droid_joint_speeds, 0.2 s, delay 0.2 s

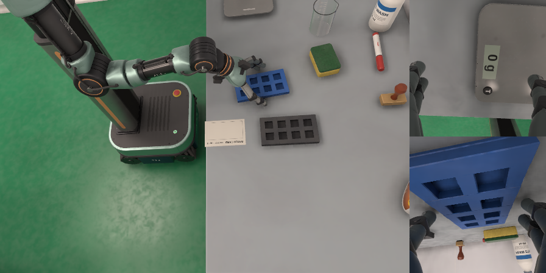R joints 1 9 101 13 -61 -89, 571 -268 870, 64 7 -76, -3 100 7, 109, tips 0 -64 145, 12 63 147, -12 62 147. L joints 27 0 86 0 -113 90, 544 237 916, 0 0 -100, 0 -100 0, 126, tips 0 75 145, 12 -74 147, -12 -74 147. Torso joints 780. Camera 522 -800 1682, -14 41 -90, 99 0 -15

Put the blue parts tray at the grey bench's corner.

[0.00, 0.00, 0.00, -0.01, 0.00, 0.00, 0.28, 0.000, 0.066, -0.004, 0.000, -0.057, 0.000, 0.000, -0.057, 0.000, 0.00, 0.00, 0.00, 0.01, 0.00, 0.00, 0.00, 0.000, 0.000, 0.000, 0.000, 0.000, 0.000, 0.000, 0.000, 0.000, 0.000]
